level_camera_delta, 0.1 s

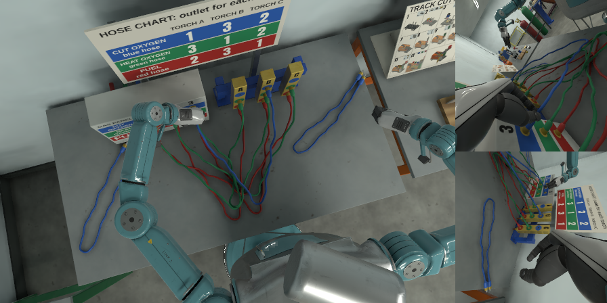R 496 1019 326, 14 77 63, -98 0 22, 10, tips 15 29 124, 15 65 125, 6 43 75. L -102 1069 310, 2 98 21, -99 4 -11, 0, tips 16 -40 125, 16 -56 127, 6 -45 63. Base. Camera 1274, 0 98 19, 100 0 0

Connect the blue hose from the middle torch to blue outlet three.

R500500500500500500501t500500500i500501500m500500500 L500499500500500500500t499504498i500498498m500499507
